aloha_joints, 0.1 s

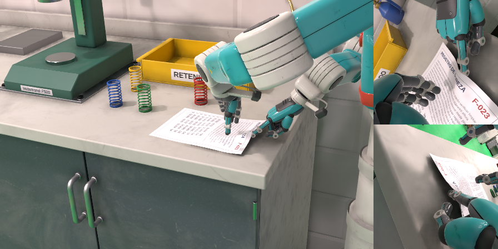R joints 15 11 -74 110 -15 -82 56, 212 62 848, 0 0 -100, 94 34 0, 0, tips 20 55 58, 17 92 67, 3 27 42, -7 24 39, -14 25 36. L joints 69 57 -95 105 94 -43 -48, 295 119 898, 3 7 -100, -7 100 7, 46, tips 13 -3 82, 14 -59 83, 3 -59 82, -8 -60 80, -19 -69 68. Torso joints 428. Camera 6 912 1324, 39 -80 -45, -91 -42 -4
[1.205, 0.999, -1.653, 1.840, 1.635, -0.750, -0.842, 0.73, 0.013, -0.003, 0.082, 0.014, -0.059, 0.083, 0.003, -0.059, 0.082, -0.008, -0.060, 0.080, -0.019, -0.069, 0.068, 0.268, 0.198, -1.284, 1.928, -0.269, -1.426, 0.975, 0.00, 0.020, 0.055, 0.058, 0.017, 0.092, 0.067, 0.003, 0.027, 0.042, -0.007, 0.024, 0.039, -0.014, 0.025, 0.036, 0.428]

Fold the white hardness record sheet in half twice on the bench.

[1.208, 1.003, -1.647, 1.793, 1.612, -0.736, -0.811, 0.72, 0.013, -0.003, 0.082, 0.014, -0.058, 0.083, 0.003, -0.059, 0.082, -0.008, -0.059, 0.080, -0.019, -0.069, 0.068, 0.268, 0.198, -1.284, 1.926, -0.269, -1.426, 0.975, 0.00, 0.020, 0.055, 0.058, 0.017, 0.092, 0.067, 0.003, 0.027, 0.042, -0.006, 0.024, 0.039, -0.014, 0.024, 0.036, 0.428]
